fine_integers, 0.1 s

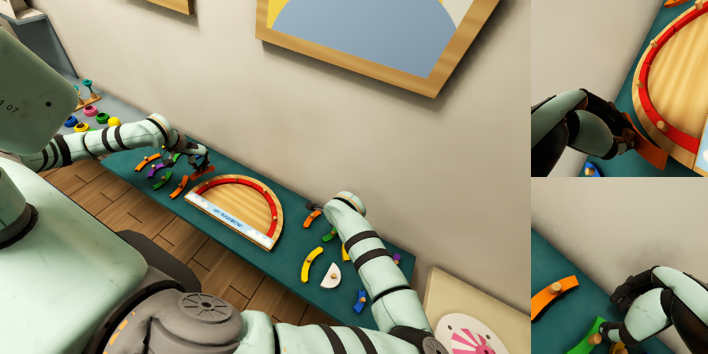R 544 -314 63, 0 0 -100, 100 -9 0, 26, tips 13 20 104, 20 59 106, 5 59 105. L 458 140 81, 0 1 -100, -89 46 1, 2, tips 12 -32 104, 20 -50 106, 5 -43 105. Base. Camera 70 -300 707, 58 29 -76, 53 -85 8
54421,-31370,6343,-23164,-21215,-21,2582,1267,2034,10421,2001,5878,10552,499,5875,10527,45849,13987,8128,-16290,26853,124,230,1237,-3174,10421,2044,-4983,10551,546,-4346,10461,0,0,0

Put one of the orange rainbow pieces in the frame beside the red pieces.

54419,-31390,6336,-23151,-21210,-41,2630,1280,2009,10423,1998,5939,10479,496,5882,10524,44973,9782,7353,-15541,27309,-7,0,1379,-3844,10215,1945,-4366,10357,537,-4214,10367,3,14,1
